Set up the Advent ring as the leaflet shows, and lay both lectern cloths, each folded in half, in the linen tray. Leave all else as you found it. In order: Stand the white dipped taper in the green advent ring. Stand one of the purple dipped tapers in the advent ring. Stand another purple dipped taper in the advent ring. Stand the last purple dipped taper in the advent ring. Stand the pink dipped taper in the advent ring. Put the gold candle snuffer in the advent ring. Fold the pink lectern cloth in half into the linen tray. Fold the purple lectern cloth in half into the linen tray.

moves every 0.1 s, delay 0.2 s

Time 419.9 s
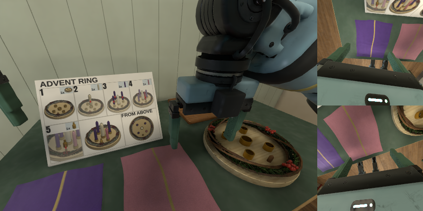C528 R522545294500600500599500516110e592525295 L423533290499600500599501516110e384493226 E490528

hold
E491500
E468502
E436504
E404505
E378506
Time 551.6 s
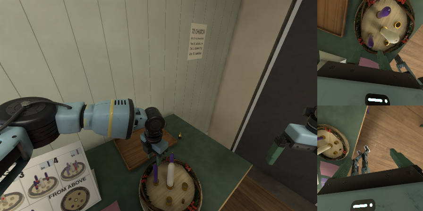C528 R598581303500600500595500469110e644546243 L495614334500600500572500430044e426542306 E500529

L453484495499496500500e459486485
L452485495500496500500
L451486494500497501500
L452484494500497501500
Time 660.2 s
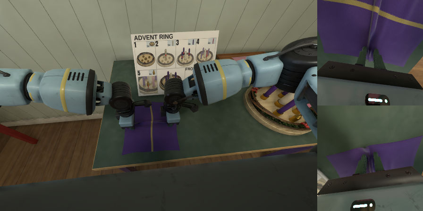C554 R515627316500600500507500400021e584541306 L470628312500600501507501400021e404541289 E494554

R501503500500500500493 L499503500500500500493
hold
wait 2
R500504501500500500495 L499504500500500500496
hold
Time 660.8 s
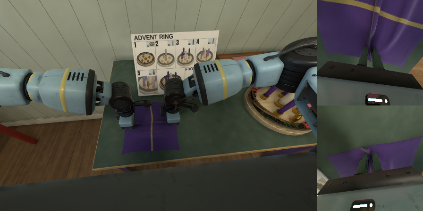C554 R515627316500600500507500400015e584541306 L470628312500600501506501400014e403541289 E494554

L499503501
R501503500
R501503500500501500497 L500504501500499500496
R500503501500501500497
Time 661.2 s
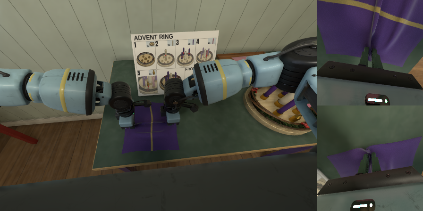C554 R515627316500600500507500400010e584541306 L470628312500600501506501400011e403541289 E494554

L499503500
R501503500500500500503
R501504500500500500495 L499503500500500501495
hold
R501503500 L500503500499500500500
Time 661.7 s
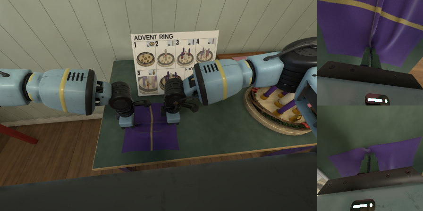C554 R515627316500600500507500400005e584541306 L470628312500600501507501400006e403541289 E494554

hold
L499504500
hold
hold
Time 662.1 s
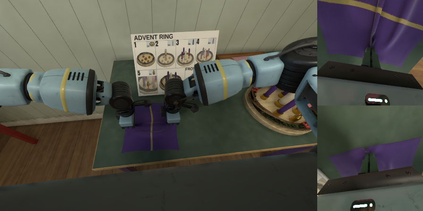C554 R515627316500600500507500400002e584541306 L470628312500600501507501400003e404541289 E494554

L499503500
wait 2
R501498500 L499497500
R501491500499500499500 L499490500
R500481500 L500480501
R500473500 L501474501
R500471500 L501472500
